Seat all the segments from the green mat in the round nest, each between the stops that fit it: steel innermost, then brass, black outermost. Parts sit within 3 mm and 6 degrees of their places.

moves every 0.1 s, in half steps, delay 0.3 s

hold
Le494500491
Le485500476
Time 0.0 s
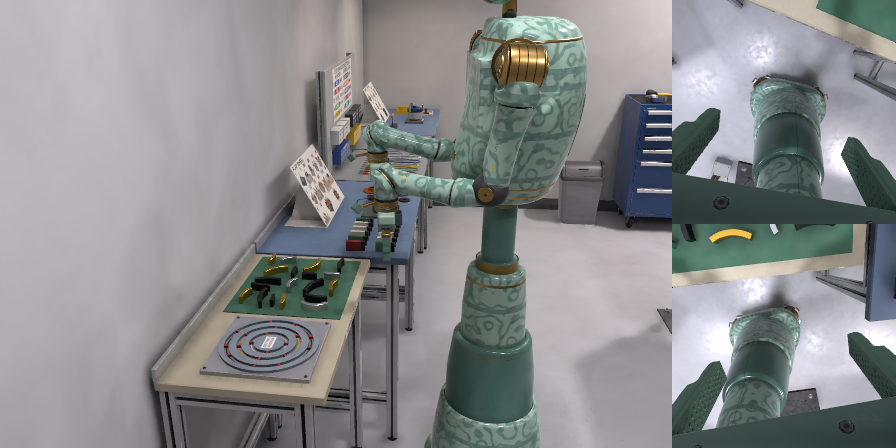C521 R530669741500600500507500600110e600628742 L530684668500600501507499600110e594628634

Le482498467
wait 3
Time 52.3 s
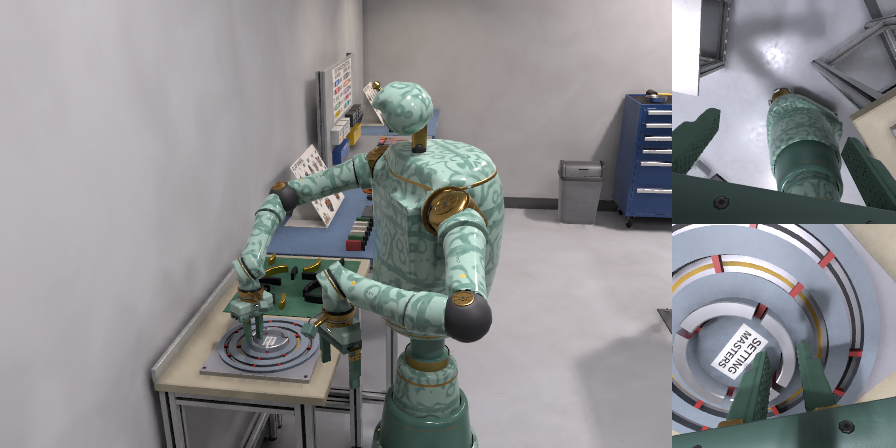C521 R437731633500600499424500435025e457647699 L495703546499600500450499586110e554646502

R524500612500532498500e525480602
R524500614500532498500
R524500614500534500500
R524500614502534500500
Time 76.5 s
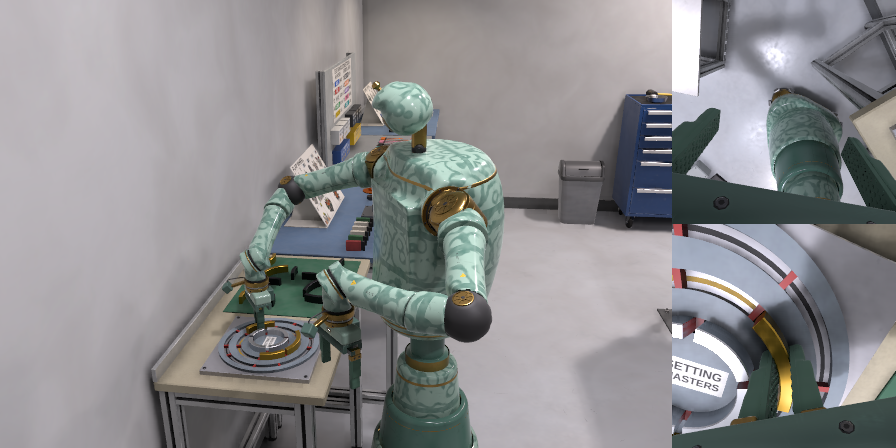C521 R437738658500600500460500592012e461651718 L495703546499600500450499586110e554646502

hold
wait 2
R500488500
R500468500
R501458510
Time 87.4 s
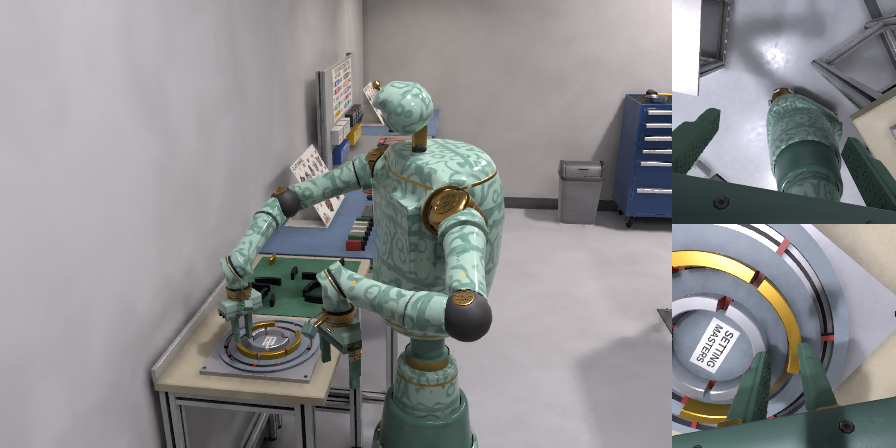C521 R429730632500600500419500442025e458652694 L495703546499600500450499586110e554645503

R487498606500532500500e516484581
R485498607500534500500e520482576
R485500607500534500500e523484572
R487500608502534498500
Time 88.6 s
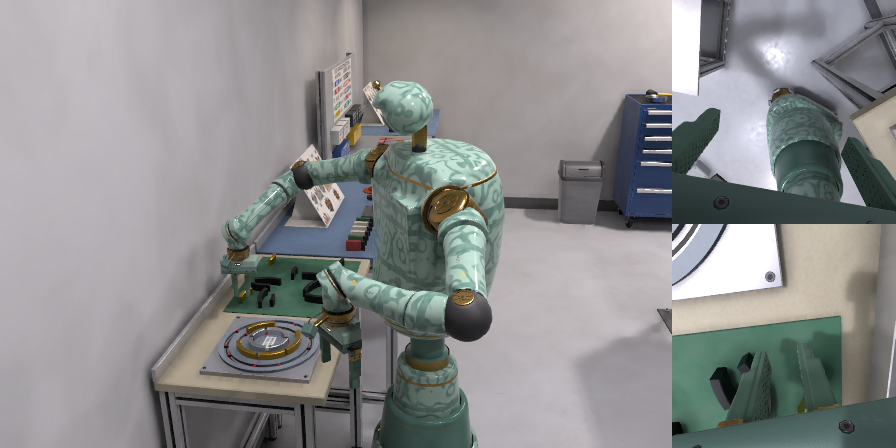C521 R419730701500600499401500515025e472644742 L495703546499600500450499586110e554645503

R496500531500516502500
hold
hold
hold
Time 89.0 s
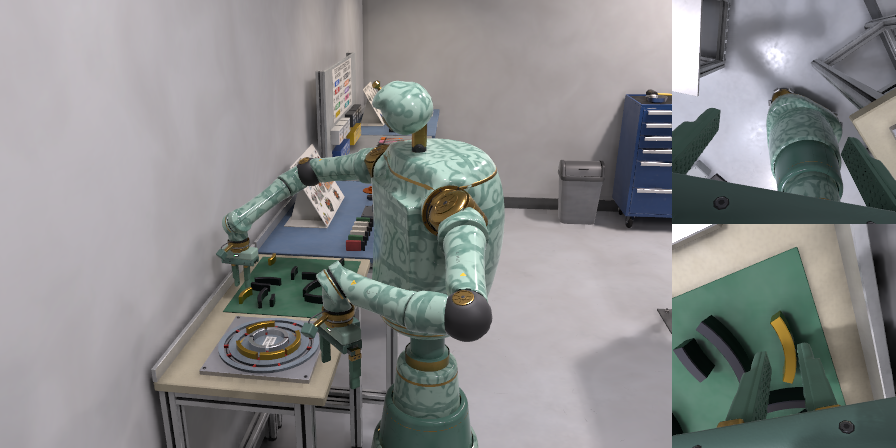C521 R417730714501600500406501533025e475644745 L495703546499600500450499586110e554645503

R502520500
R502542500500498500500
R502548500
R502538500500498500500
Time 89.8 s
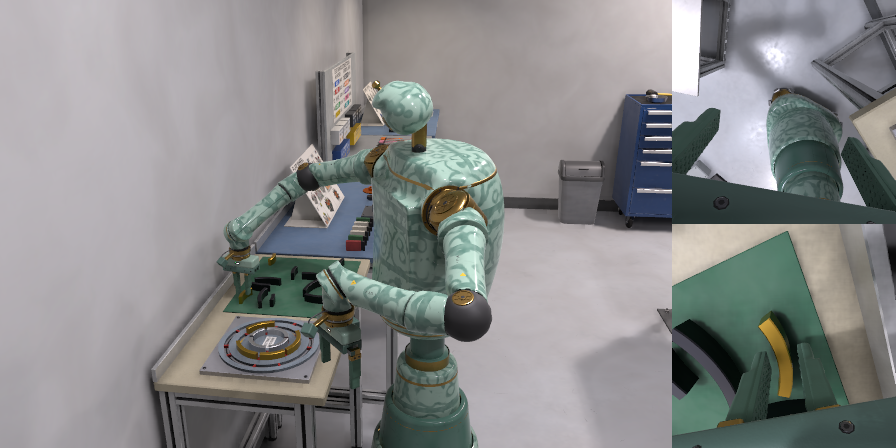C521 R417739715500600500406500535025e474648743 L495703546499600500450499586110e554645503

hold
R500498500
R500474500e499480508
R502448498500502500500
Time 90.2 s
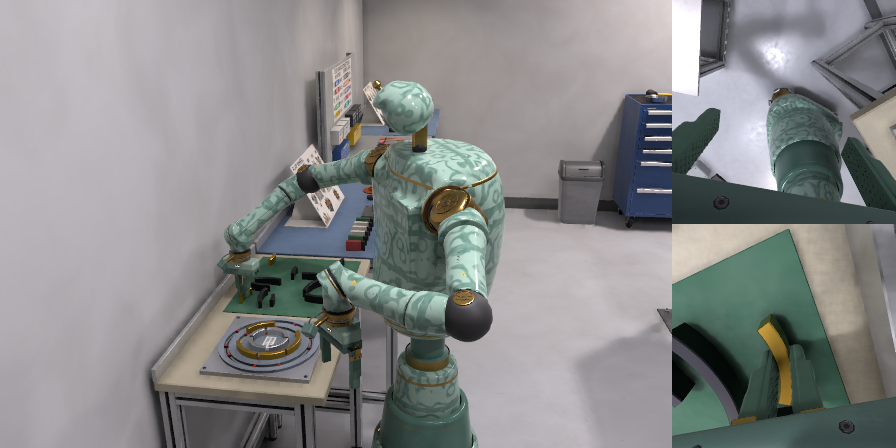C521 R417740715500600500406500535012e474649742 L495703546499600500450499586110e554645503

R509438489500514500500
R519448475500530500500
R529464456500546500500
R539478441500558498500
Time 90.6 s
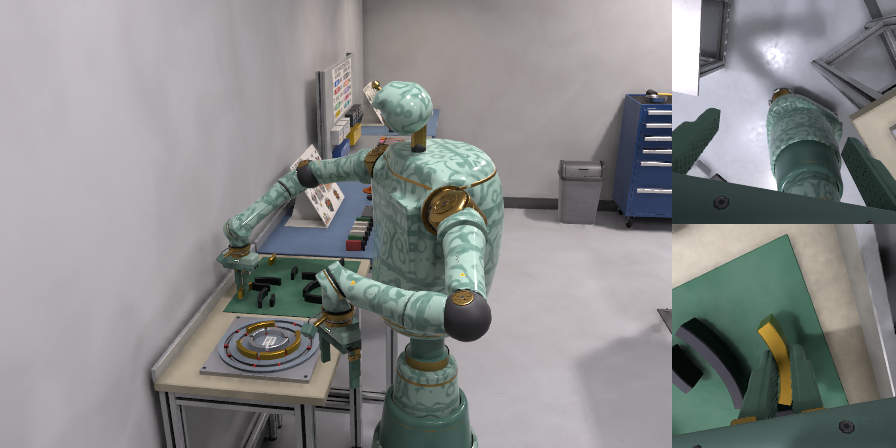C521 R418732714500600500408500538012e475644745 L495703546499600500450499586110e554645503

R549490427500562498500
R553496421500564500500
R556498418498564500500
R557498420498564498500
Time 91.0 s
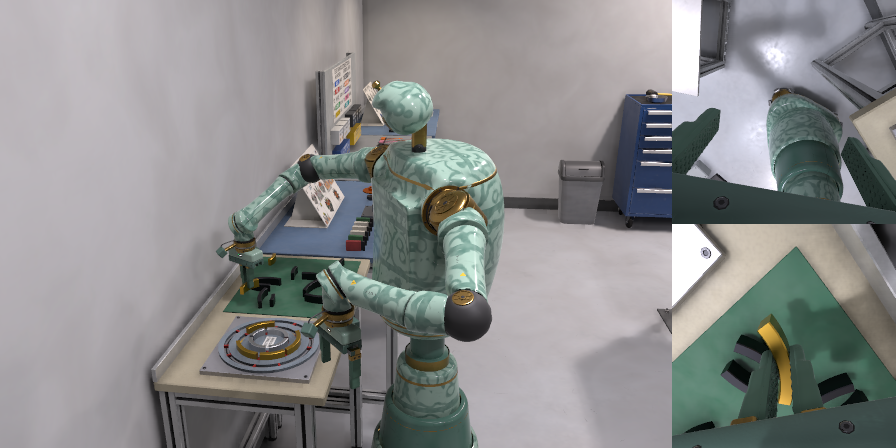C521 R424727705500600500425500566012e475641747 L495703546499600500450499586110e554645503

R555498421498562498500
R555500421500562500500e474500467
R554498419500564500500
R555498421500564500500
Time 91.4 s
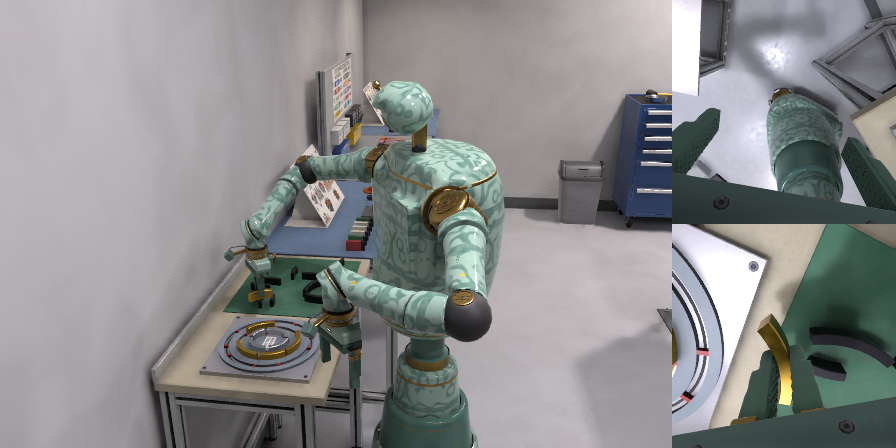C521 R436727688500600500462500593012e473642744 L495703546499600500450499586110e554645503

R555498421498564500500
R553498423498564500500
R548498430498564498500
R541500441498562498500
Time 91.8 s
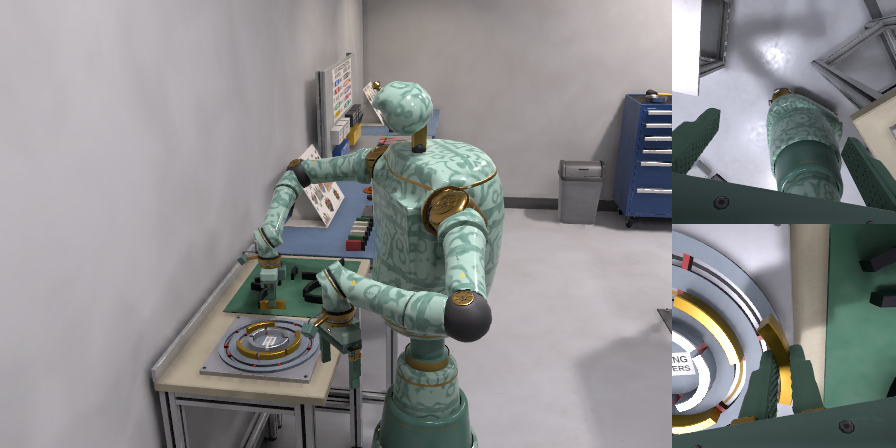C521 R447727672500600501507499600012e467642736 L495703546499600500450499586110e553645503

R529508458500550500500
R519518475500534500500
R509530489500518500500
R504536498
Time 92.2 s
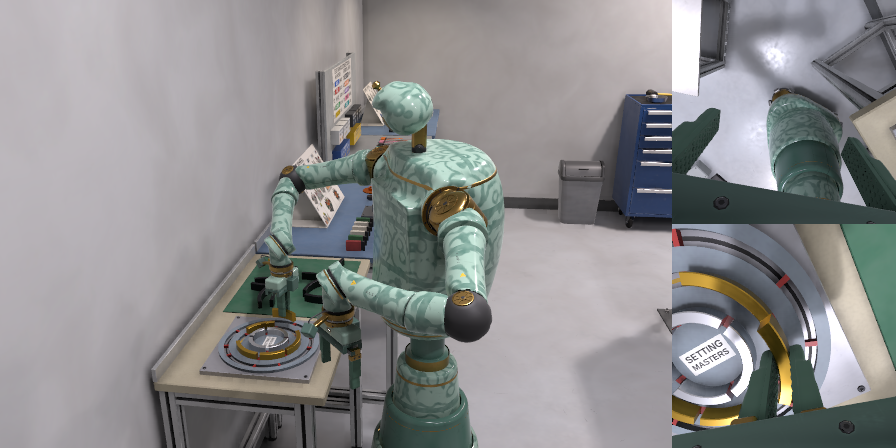C521 R457728658500600500550500587012e462645726 L495703546499600500450499586110e553645503

R500524500
hold
hold
hold
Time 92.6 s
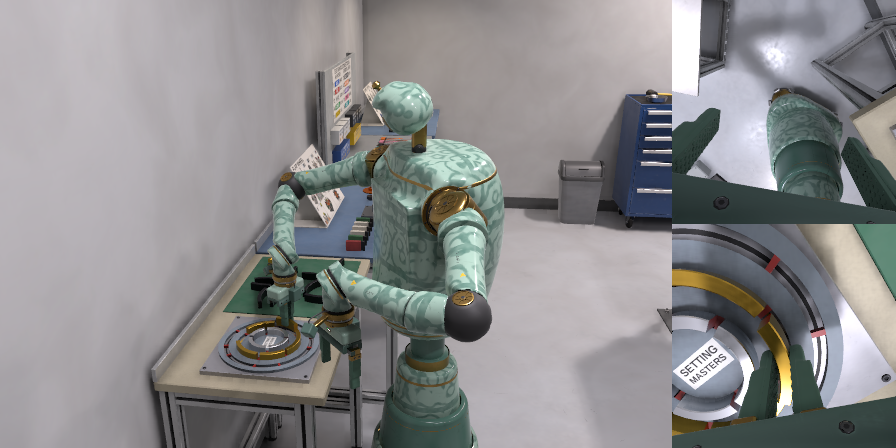C521 R458734656500600501559499580012e462649721 L495703546499600500450499586110e554645503

R500500502
R500504502500502500500
R502508502
R502510502
R502510500
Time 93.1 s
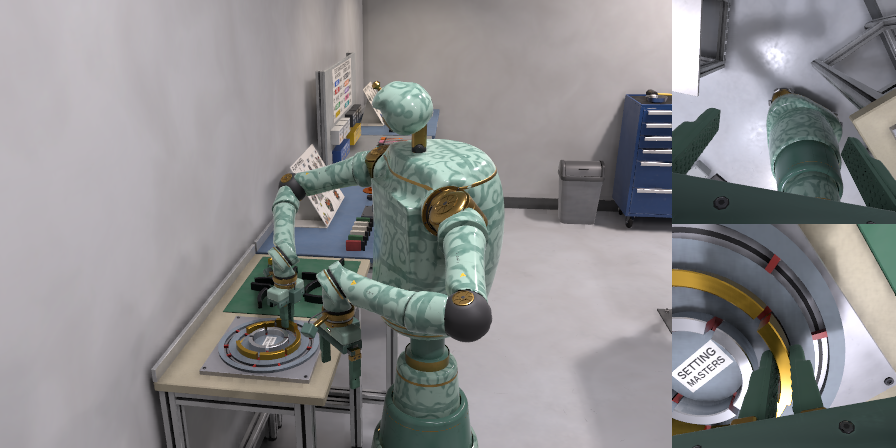C521 R458735656500600500559500580012e462650721 L495703546499600500450499586110e554645503

R500510502
R500506502
hold
hold
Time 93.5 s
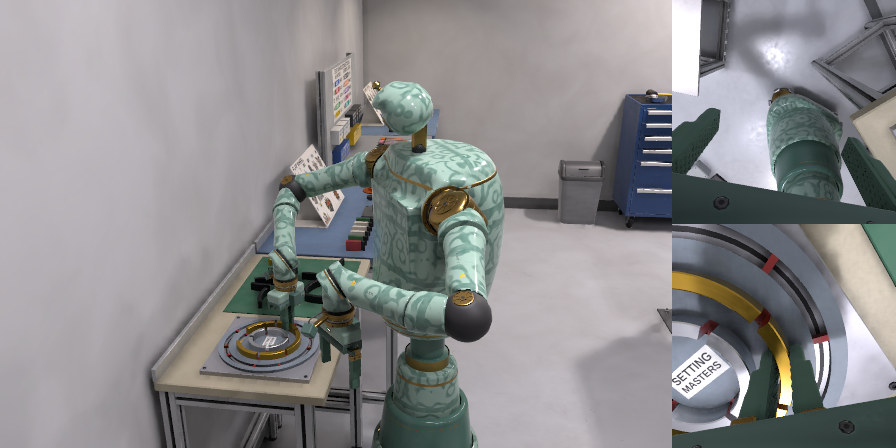C521 R458737656500600501560499580012e462651721 L495703546499600500450499586110e554645503

R500498500
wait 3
R500500500500500500513
hold
R502498500
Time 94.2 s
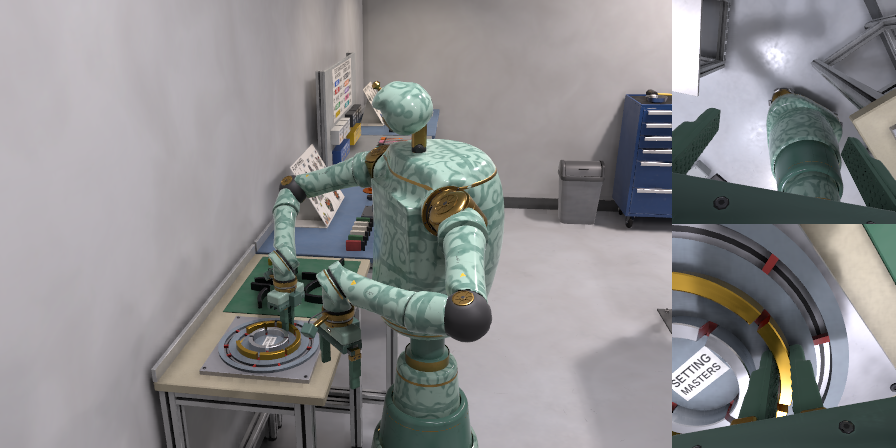C521 R458738656500600501560499580012e462651721 L495703546499600500450499586110e554645503

R502484502
R500468504
R498464514500504500500
R496470529500512500500
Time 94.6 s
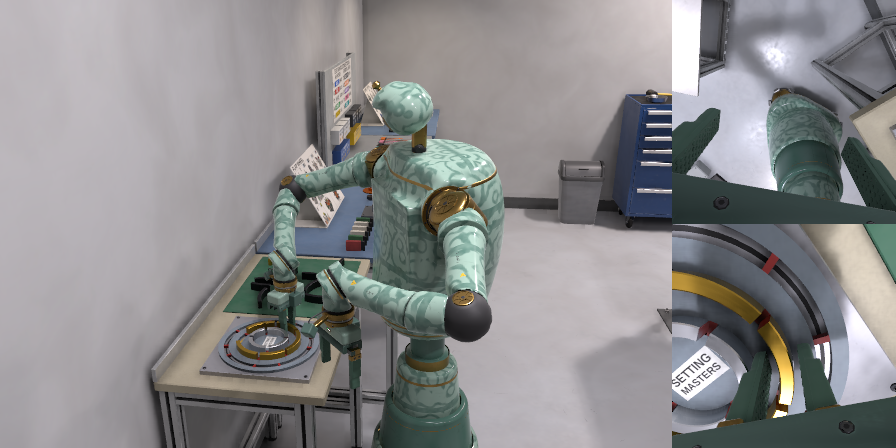C521 R458737656500600501560499580025e462651721 L495703546499600500450499586110e554645503

R491480556500520500500
R488490580500524498500
R484496599500526498500
R483498609500526500500
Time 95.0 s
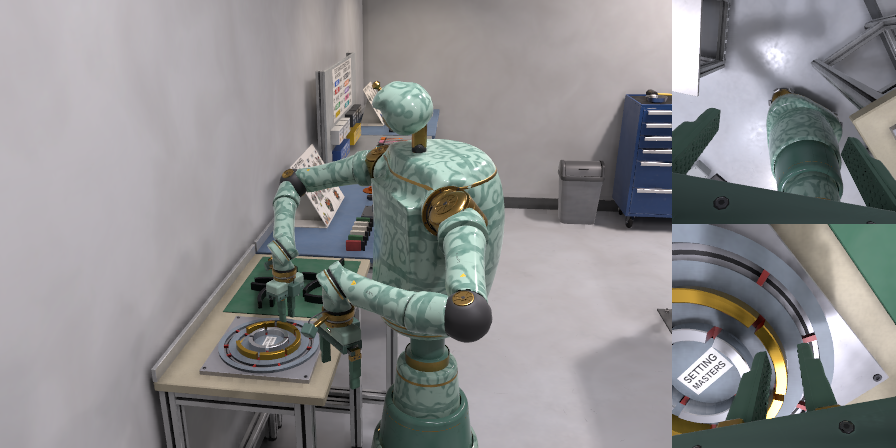C521 R457730662500600500566500575025e464646728 L495703546499600500450499586110e554645503

R482500613500526500500
R480500613502528500500
R480500613502528500500
R482500613500526500500
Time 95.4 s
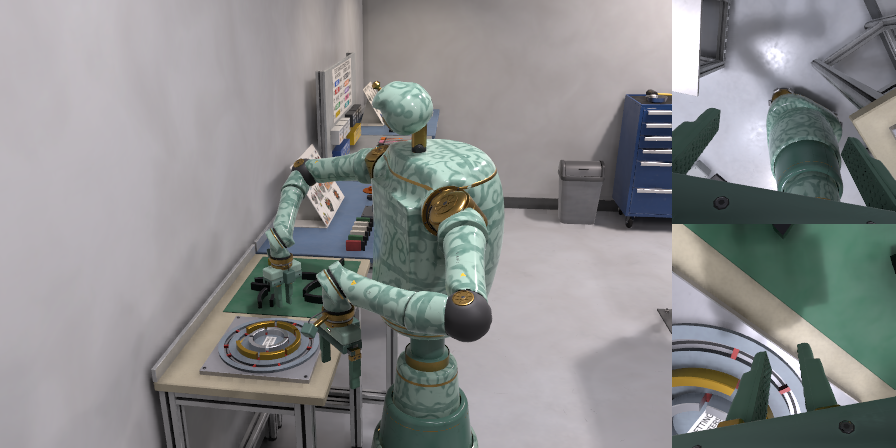C521 R454730681501600500578500563025e471643741 L495703546499600500450499586110e554645503

R482500611500526500500
R480498613500528500500
R482498613500528500500
R482500613502526502500
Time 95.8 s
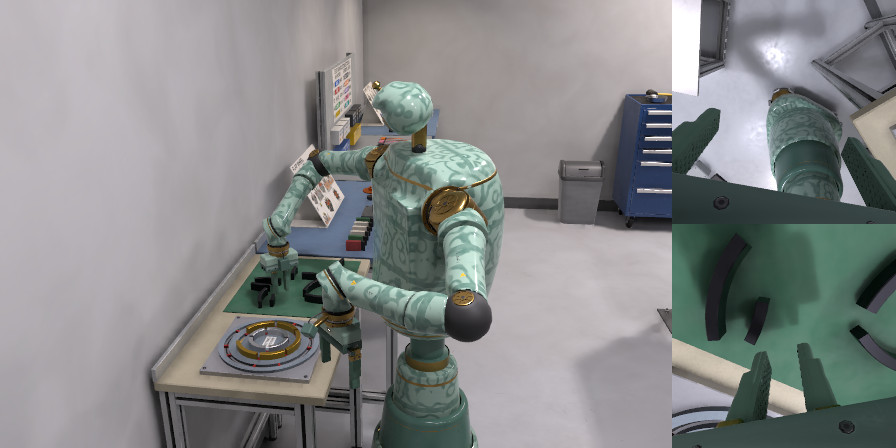C521 R450730705501600500588499547025e484639755 L495703546499600500450499586110e554645503

R480500611502526502500
R480498611500526500500
R482498613500528500500
R482500613500528500500
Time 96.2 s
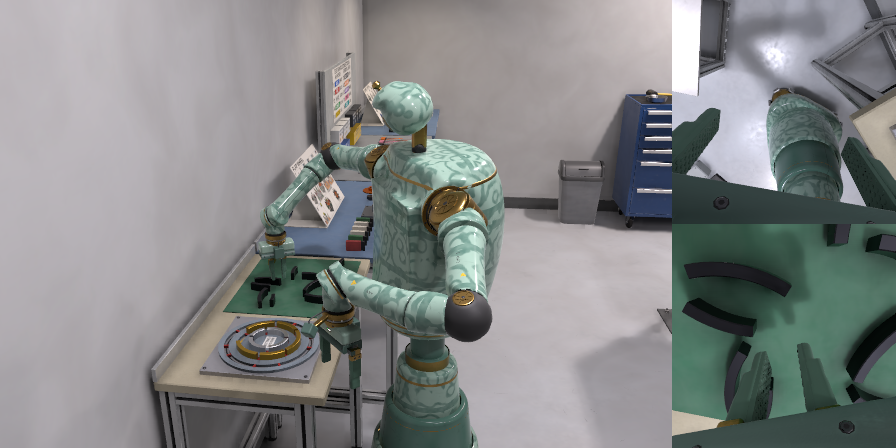C521 R445730728500600500596500528025e494636763 L495703546499600500450499586110e554645503

R480500611500526502500
R480500611502526502500
R482498611502526500500
R482498611500526500500
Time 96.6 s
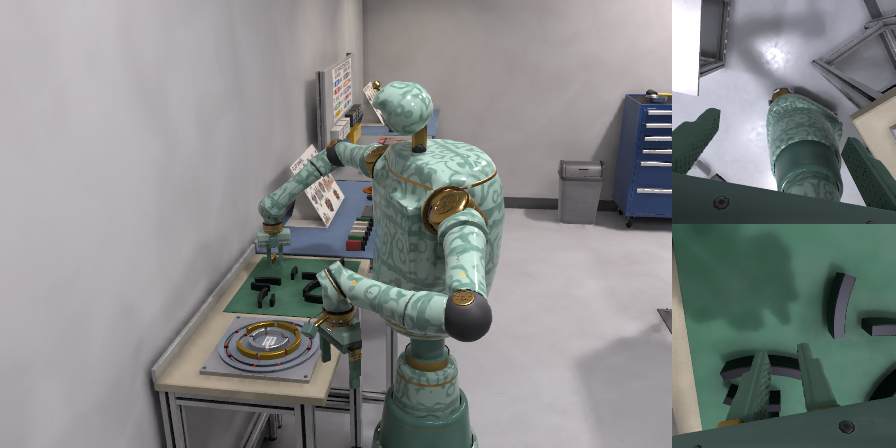C521 R441730752501600499600499509025e499634765 L495703546499600500450499586110e554645503

R483500603500526500500e472510483
R485502587502526502500
R486500562502522502500
R493502541502516500500
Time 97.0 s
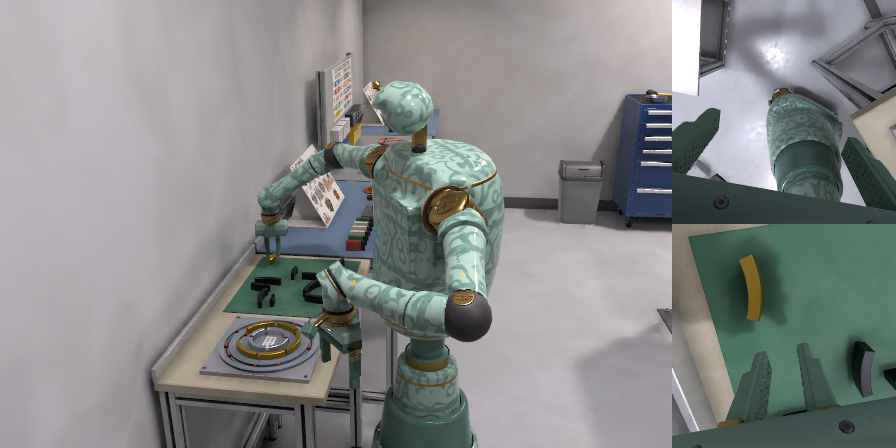C521 R437730775501600499599499489025e497636764 L495703546499600500450499586110e554645503

R497502521502510500500
hold
hold
hold
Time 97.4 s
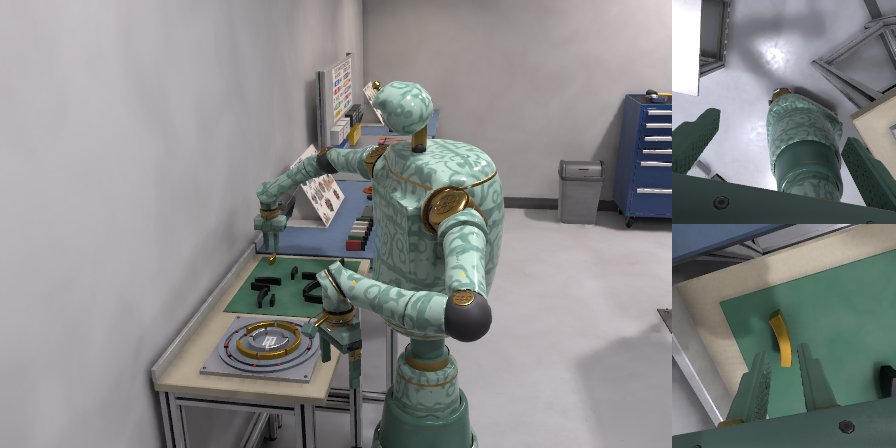C521 R434730787500600500597500475025e492639761 L495703546499600500450499586110e554645503

R504520500500498500500
R504540501500496500500
R502546500
R502538500
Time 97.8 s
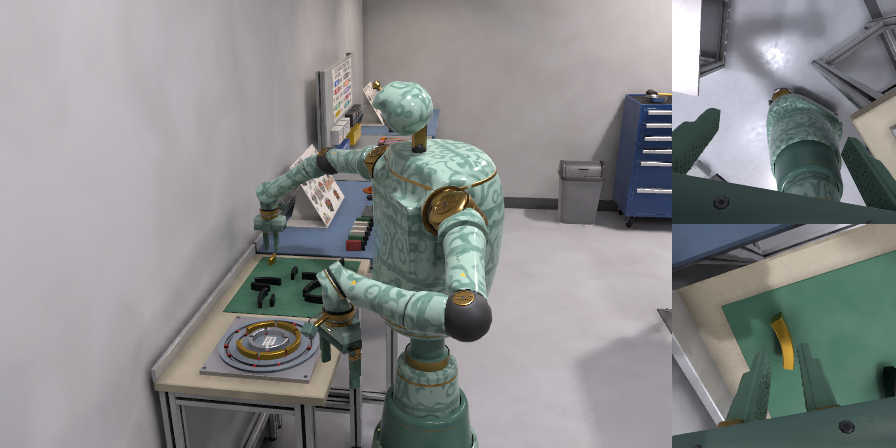C521 R434731788500600500597500474025e491639760 L495703546499600500450499586110e554645503

R502526500
R500514502500500502475
hold
R500500500500500500500
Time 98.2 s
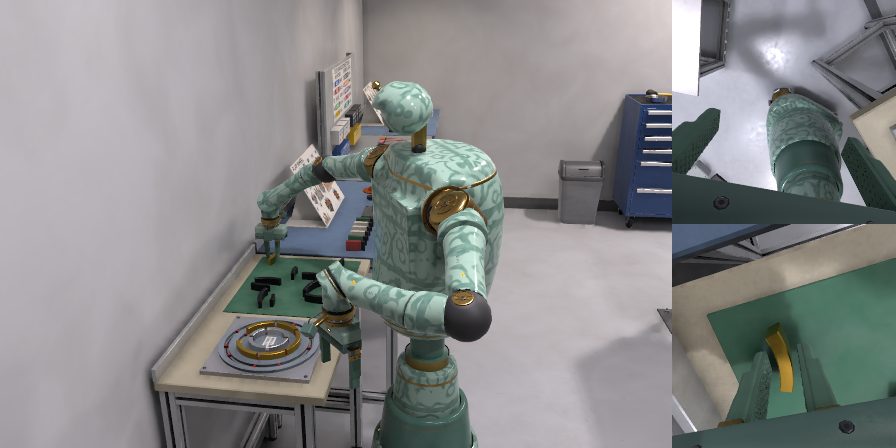C521 R435740788500600500597500476025e488645757 L495703546499600500450499586110e554645503

hold
R500496500
R500472500
R502446498500498500500
R502438484500484500500
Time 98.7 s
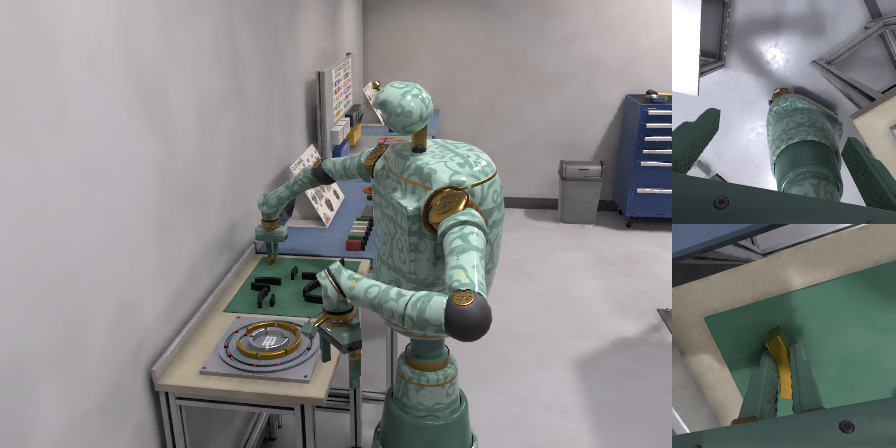C521 R435741788500600500597500476012e487647756 L495703546499600500450499586110e554645503

R500448464500468500500
R494466436500450500500
R493480414500440500500
R493492398500436498500
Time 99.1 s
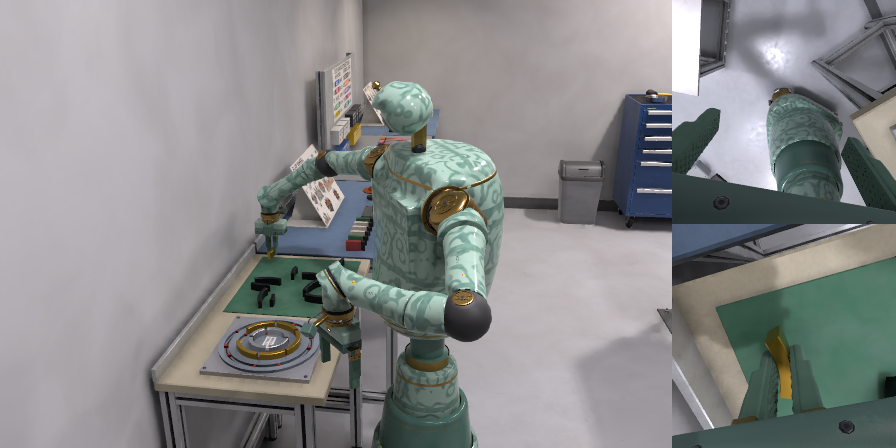C521 R435732787500600500598500480012e492640761 L495703546499600500450499586110e553645503

R492496390498434498500
R492498386498434500500
R492498386498434500500
R492498386500434500500e474500485
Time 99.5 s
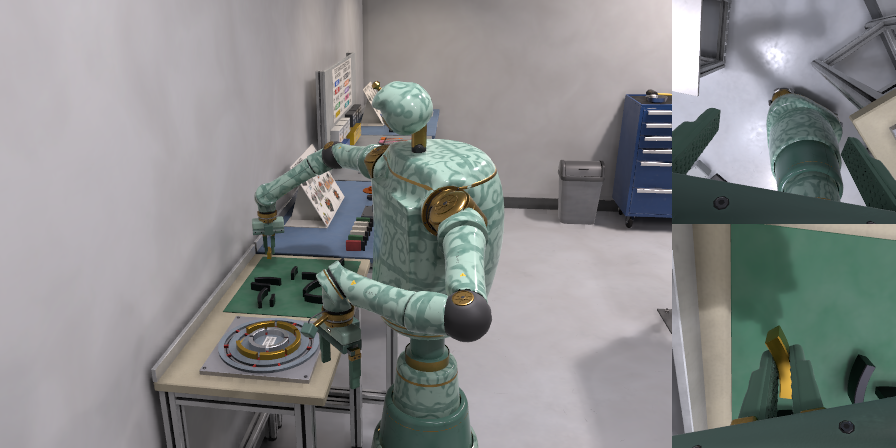C521 R434728767500600501596500526012e496635764 L495703546499600500450499586110e554645503

R492500386500434498500e467502480
R492498386500436500500e463504476
R492500388500436500500
R492498388500434500500
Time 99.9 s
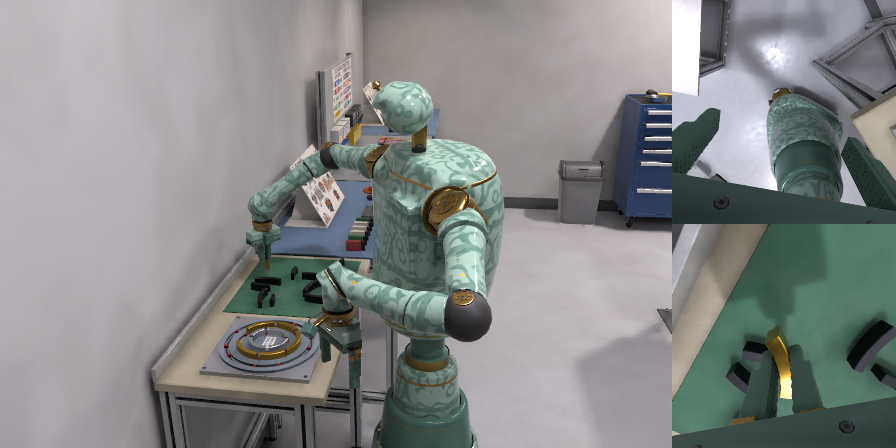C521 R432728746500600500577500564012e493635762 L495703546499600500450500586110e554645503

R494500388500434498500
R492498386498434498500
R492498386498436500500
R492498386500436500500
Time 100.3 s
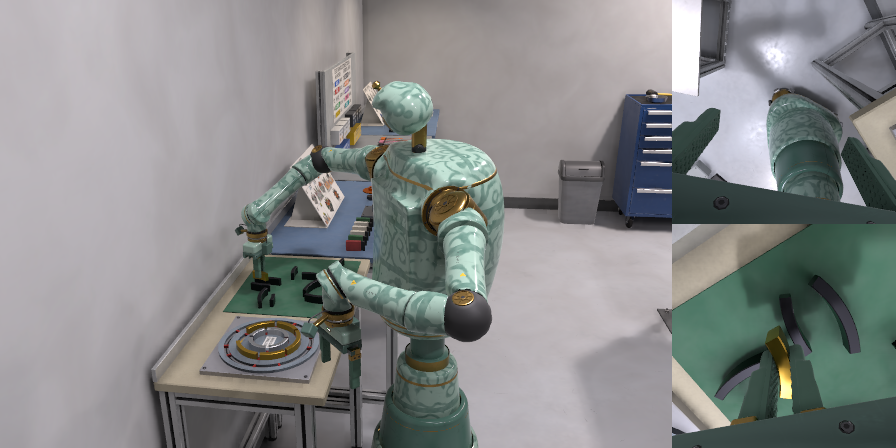C521 R430728723500600501538499592012e484637756 L495703546499600500450499586110e554645503

R492498388500434500500
R492498388500434500500
R494498388500436502500e453510427
R492498388500436502500e456508423
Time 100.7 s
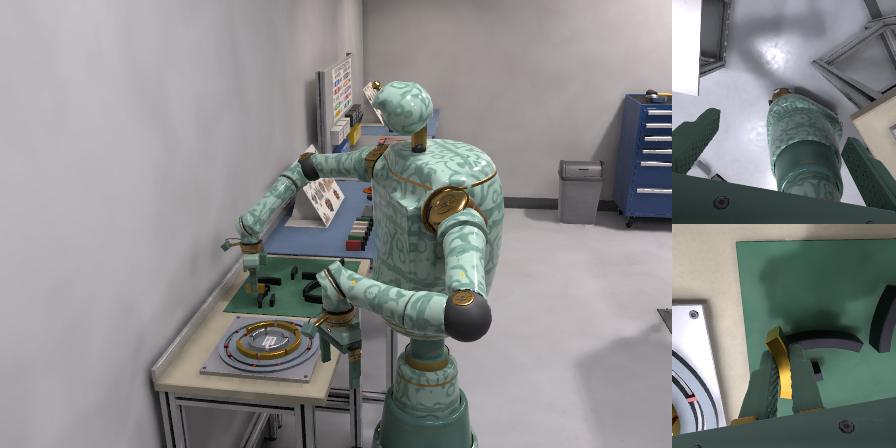C521 R429728699500600500492500600012e474641746 L495703546499600500450500586110e553645503

R492496386498434500500
R492496386498434500500
R492498390500434500500
R494498402500434502500
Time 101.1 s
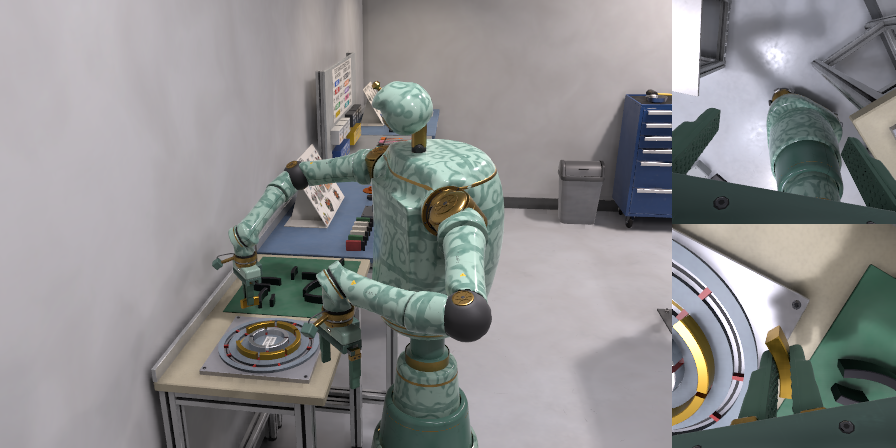C521 R427728675500600500446500584012e464643730 L495703546499600500450500586110e553645503

R496500418500438502500
R497508442500450502500
R498518464500464500500
R498530484498482500500
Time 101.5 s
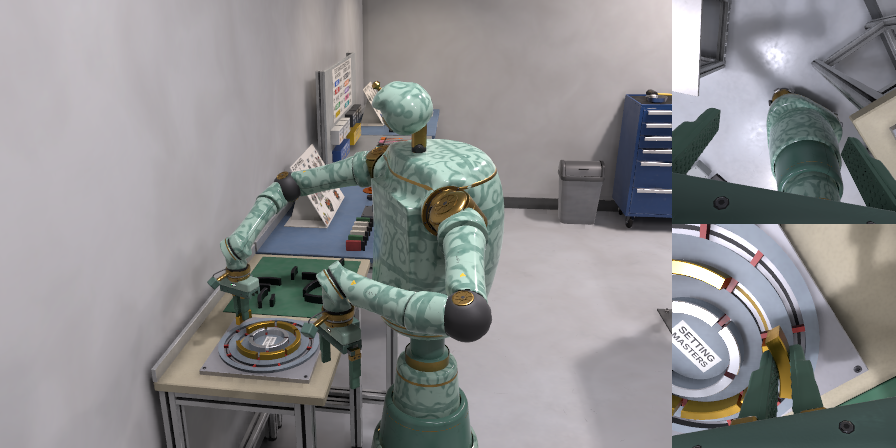C521 R426728652501600500413500549012e458647712 L495703546499600500450500586110e553645503

R500536496
R502524502
hold
hold
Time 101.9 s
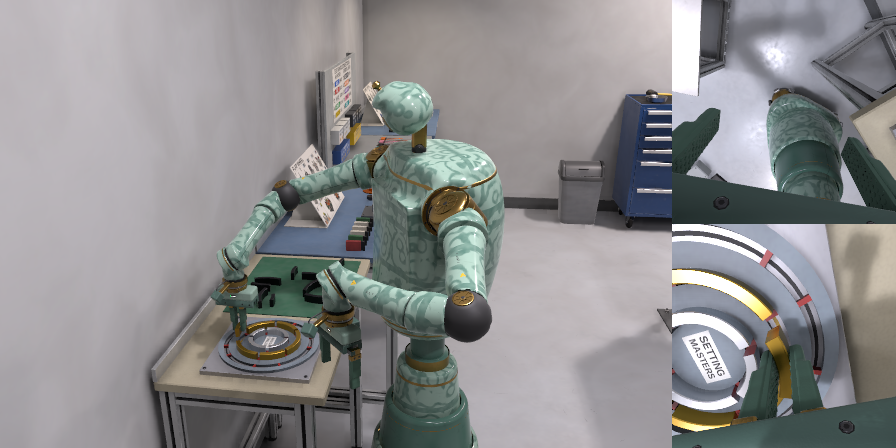C521 R425732643501600500403500524012e458651703 L495703546499600500450499586110e554645503

R500498500
hold
hold
R500502500502498500500
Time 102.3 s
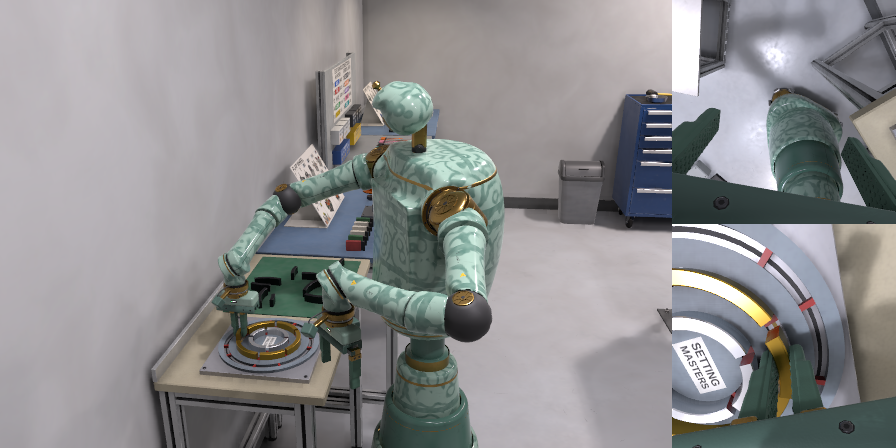C521 R425735644500600500403500524012e458653702 L495703546499600500450499586110e554645503

R500504500502496498500
R500508500
R500510500
R502512500
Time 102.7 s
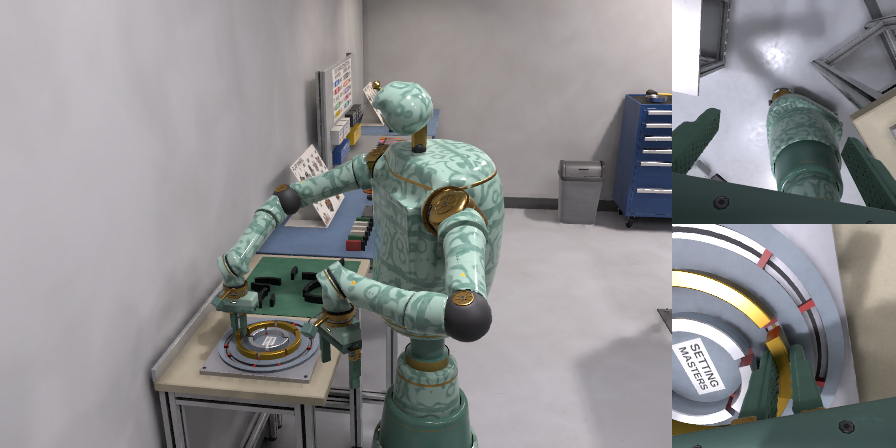C521 R425736643501600501403501522012e459653701 L495703546499600500450499586110e554645503

R500512502
hold
R500500500
hold
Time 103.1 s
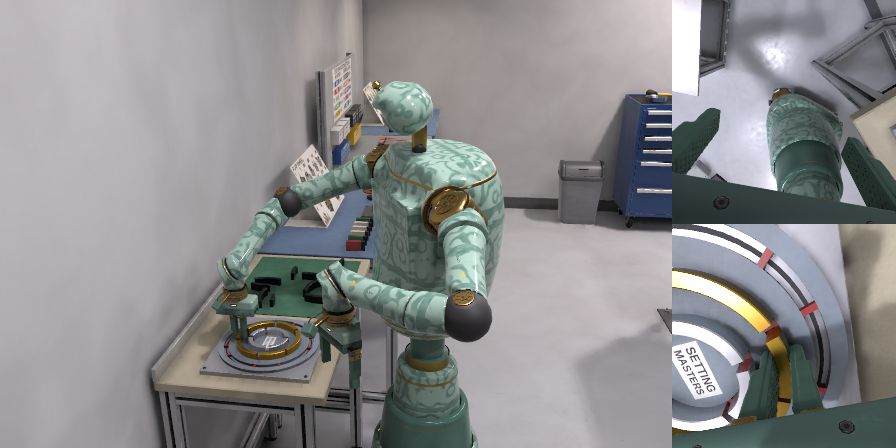C521 R425738643501600500402501522012e459654700 L495703546499600500450499586110e554645503

hold
R500500500500500500513
hold
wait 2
R502488500
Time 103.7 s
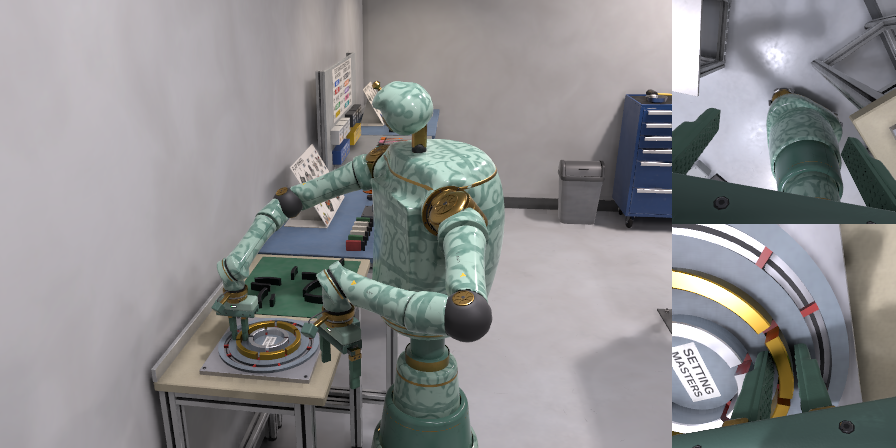C521 R425738643501600500402501522025e459655700 L495703546499600500450499586110e554645503

R502470500
R503460508
R505464522500498500500
R511474543500496500500
R518486564500496500500e506480566
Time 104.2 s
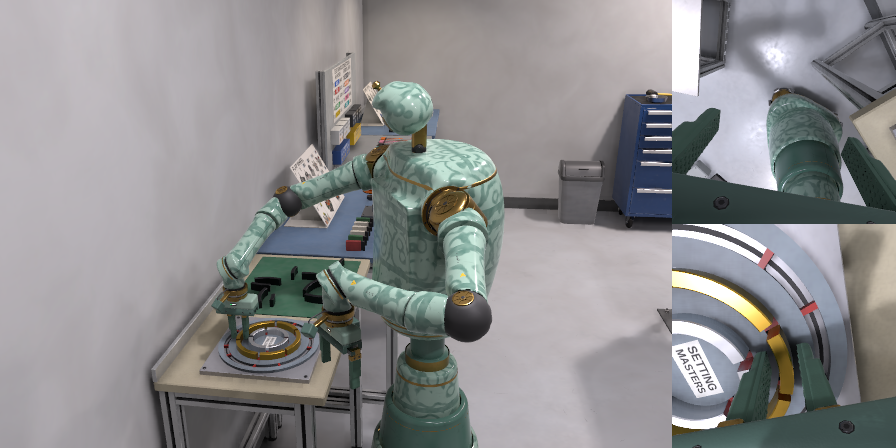C521 R425736643501600500402501522025e459653701 L495703546499600500450499586110e554645503

R522494580500494500500
R525498590500494500500
R530500595500494500500
R528500597500494500500
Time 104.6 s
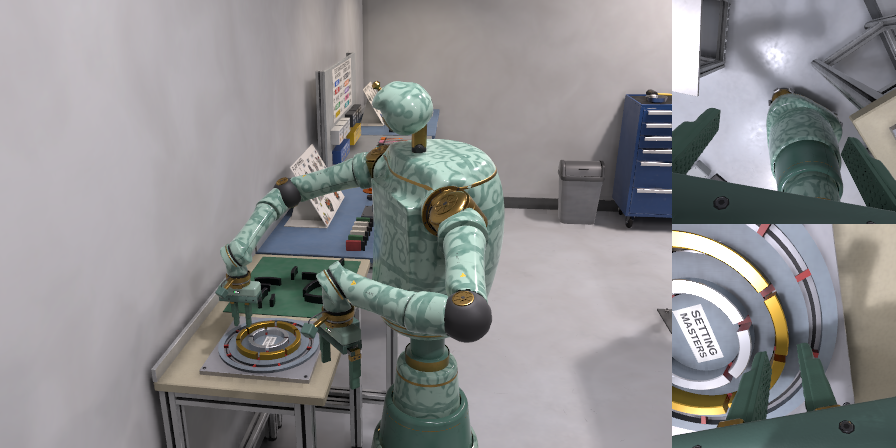C521 R427730651501600500402501520025e459649711 L495703546499600500450499586110e554645503

R528500595500494498500
R528500595502494498500
R528500595502494500500
R528500595500494500500
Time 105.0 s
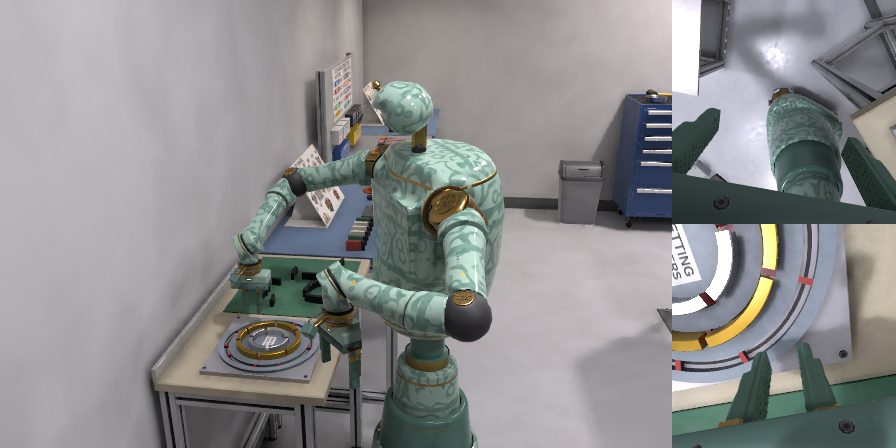C521 R432730671500600500401500516025e465647729 L495703546499600500450499586110e554645503

R525500590500494500500
R522502578500494500500
R517502558
R511500539500498500500
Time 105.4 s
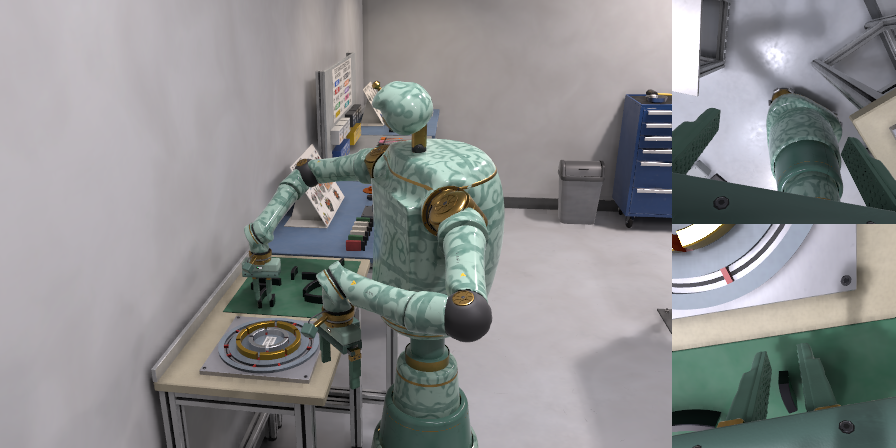C521 R438730691500600500401500511025e475644745 L495703546499600500450499586110e554645503

R507500521500498500500
R503500510
hold
hold
